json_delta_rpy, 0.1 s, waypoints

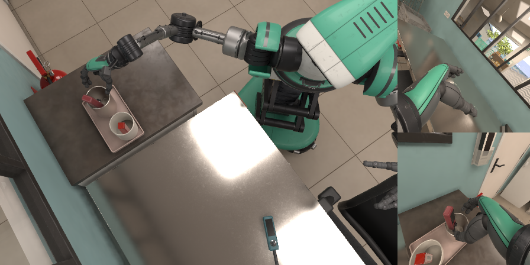R 351 -734 185, 45 -12 -89, -21 -98 3, 56, tips 15 11 124, 23 83 125, 6 82 125, -10 41 63, -22 39 57. L 522 144 281, 35 -92 -18, -93 -36 2, 96, tips 15 12 123, 21 -106 124, 4 -106 125, -13 -107 122, -28 -104 102. Camera 705 -310 1194, -25 -6 -97, -19 98 -1

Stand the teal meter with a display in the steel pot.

{"right": {"position": {"x": 21.8, "y": 73.2, "z": 15.4}, "rotation": {"roll": -5.8, "pitch": 0.8, "yaw": 12.6}, "grip": 0.62, "thumb": {"thumb_x": 0.0, "thumb_y": -2.1, "thumb_z": 0.0}, "index": {"index_x": 0.0, "index_y": -0.3, "index_z": -0.5}, "middle": {"middle_x": 0.0, "middle_y": 2.1, "middle_z": 0.0}, "ring": {"ring_x": 0.0, "ring_y": 0.1, "ring_z": 1.9}, "little": {"little_x": 1.0, "little_y": 0.1, "little_z": 1.6}}, "left": {"position": {"x": 0.3, "y": 0.0, "z": 0.3}, "rotation": {"roll": -0.1, "pitch": 0.3, "yaw": -0.7}}}
